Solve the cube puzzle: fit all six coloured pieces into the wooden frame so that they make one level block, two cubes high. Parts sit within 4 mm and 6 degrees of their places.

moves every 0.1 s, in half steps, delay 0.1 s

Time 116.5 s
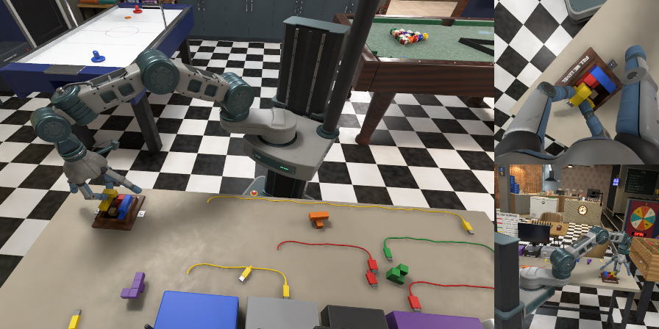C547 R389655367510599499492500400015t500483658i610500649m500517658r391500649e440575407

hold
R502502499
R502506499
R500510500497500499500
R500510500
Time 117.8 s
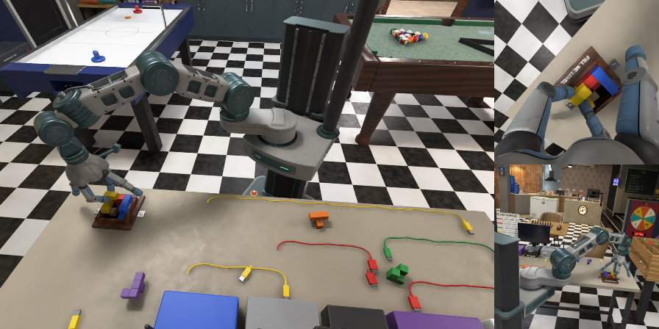C547 R389658367511599499492500400015t500483658i610500649m500517658r391500649e439576407

R501518502501500502500
hold
hold
R500500500
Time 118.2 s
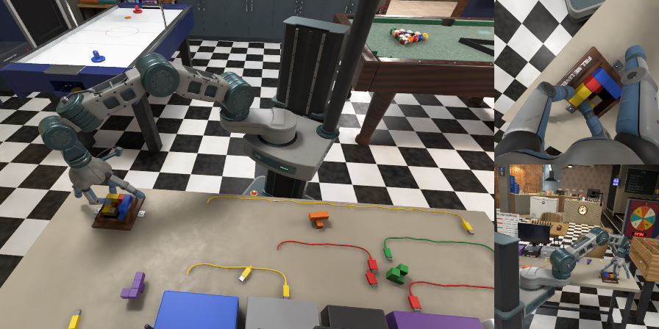C547 R389661367510600499492500400015t500483658i610500649m500517658r391500649e439577407

hold
Rt500503499m500494498
Rt500501499m500498499
R500498500t500499500m500501500
R500496500t500497500m500504500
Rt500495500m500505500
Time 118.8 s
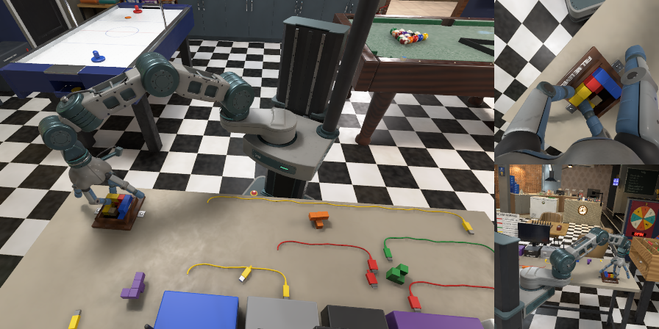C547 R389661367510600499492500400017t500481658i610500649m500518658r391500649e439577407

Rt500492500i507500495m500509499r493500495
R502496499t500494500i510500492m500506500r490500493
R504482498t500497500i510500492r488500491
R510468497i507500494m500501500r491500493
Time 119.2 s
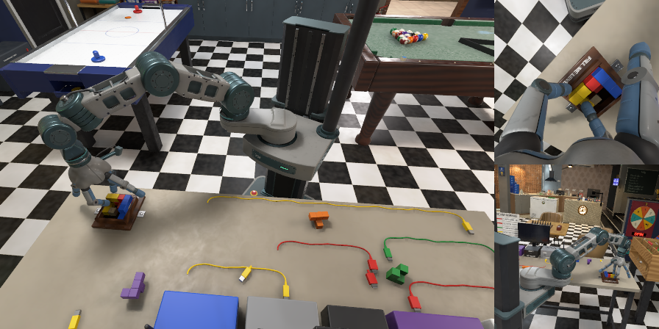C547 R389660367510600499492500400032t500474658i617500644m500525658r385500645e439576407

R536460490500502500500i505500495r494500495
R568462482498504501500r496500497
R597474474499506503500
R616488468500506500500
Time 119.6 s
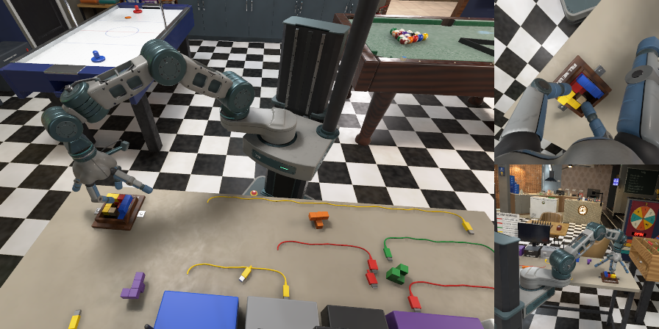C547 R399652364509600498490499400033t500474658i623500639m500526658r377500639e445569409

R626498465502504499500i501500499
R626500465500506500500e564466505
R626500465500506500500
R625500467500506500500
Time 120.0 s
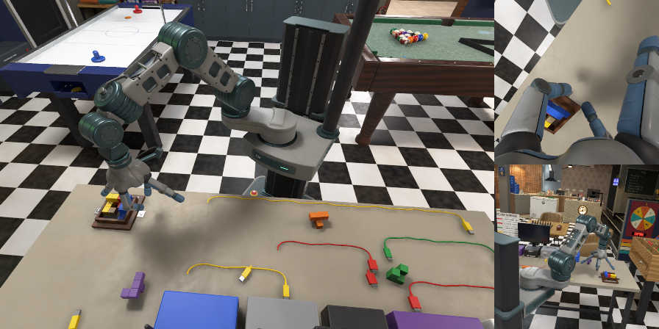C547 R426652357507600498486499401033t500474658i624500638m500526658r376500638e460558410

R626502465500506500500
R626500465500504500500
R626500465502504499500
R623500464502506499500
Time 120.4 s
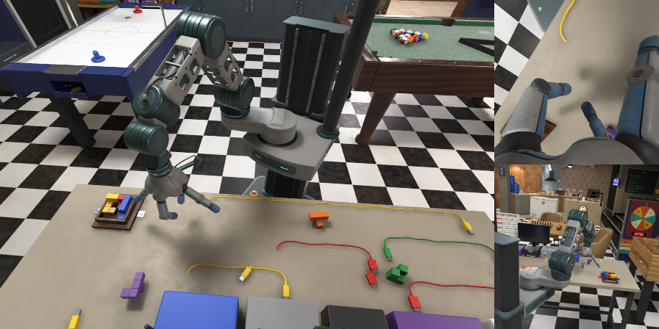C547 R453652350506600498482499402033t500474658i624500638m500526658r376500638e473552409

R623502464500506500500
R626500465500506500500e544496481
R626500465500504500500e543500479
R626500465500504500500e544502472
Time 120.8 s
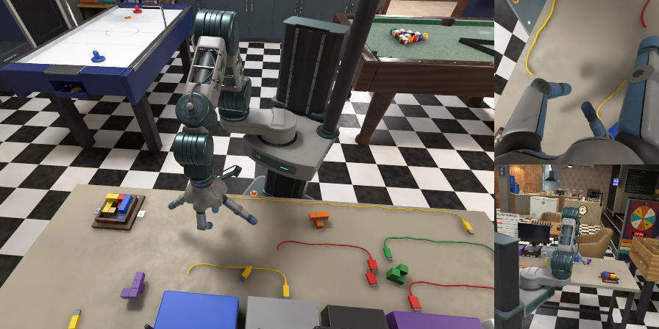C547 R480652342505600498477500403033t500474658i624500638m500526658r376500638e483550405

R626502465500506500500
R626502465500506500500
R624500466500504500500
R624500466500504500500
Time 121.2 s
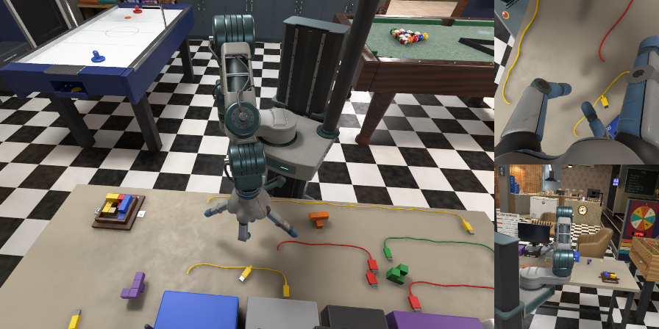C547 R507653335504600498473500404033t500474658i624500638m500526658r376500638e493550398

R624500466501506502500
R626502465501506502500
R626502465500506500500e560524450
R624500466500504500500e562528451
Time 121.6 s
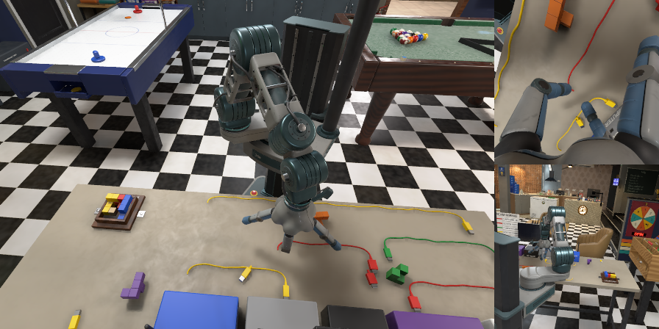C547 R534653328502600499468500405033t500474658i624500638m500526658r376500638e505553387

R624500466500504500500
R626502465498506501500
R625502463498506501500
R624500466500504500500
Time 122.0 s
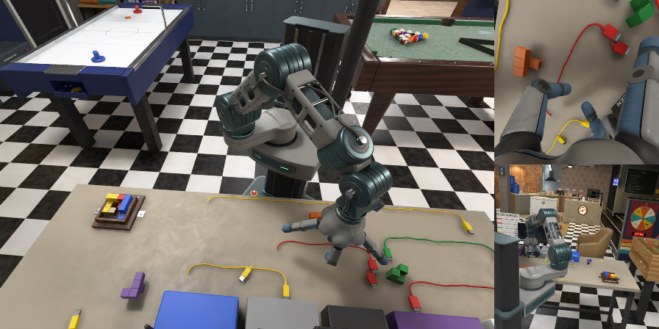C547 R561653320501600500464500407033t500474658i624500638m500526658r376500638e520559376

R624500466500506500500
R624502466500506500500
R615506469498504501500e582546459
R599512473498504501500
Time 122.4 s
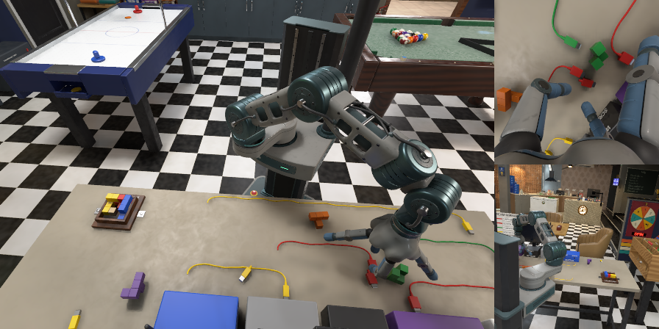C547 R588653313500600500460500408033t500474658i624500638m500526658r376500638e538566364

R569520481
R541522487
R515514494
R504504498
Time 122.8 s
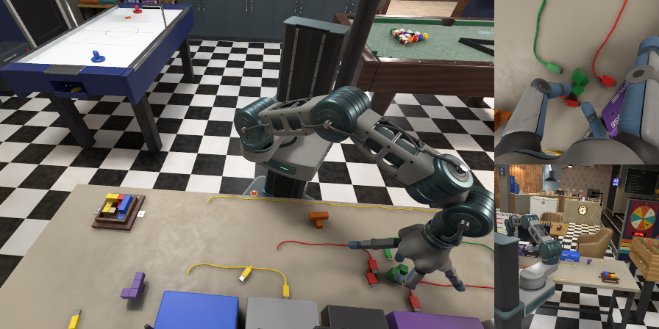C547 R601657309499600500459500409033t500474658i624500638m500526658r376500638e551574358

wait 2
R498500501
hold
R498500501
hold
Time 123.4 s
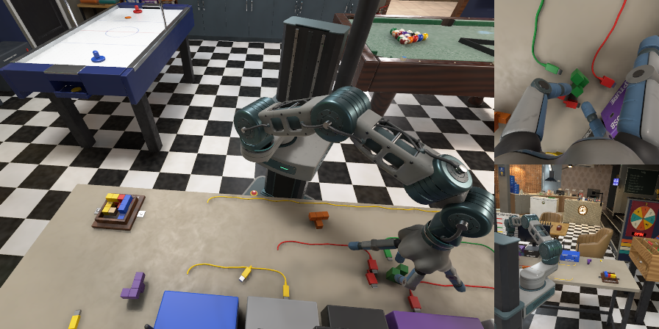C547 R601658309500600500459500409033t500474658i624500638m500526658r376500638e551574358

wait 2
R499508498500502500500
R499518498
R500524500
R500522500
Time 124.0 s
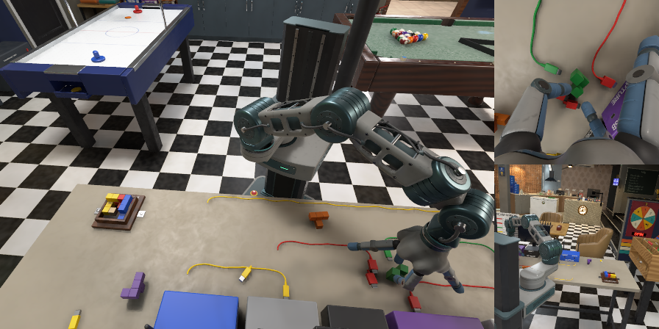C547 R601659309500600500458500409033t500474658i624500638m500526658r376500638e551575358

R500520500
R500518500
R500512500
hold
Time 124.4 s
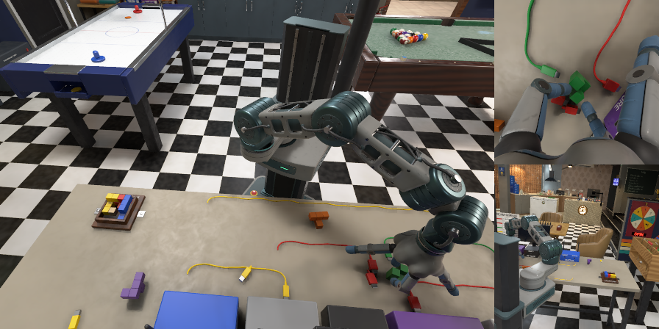C547 R601664309500600500458500409033t500474658i624500638m500526658r376500638e552577357

hold
hold
Rt500505500m500494500
hold
Rt500506500
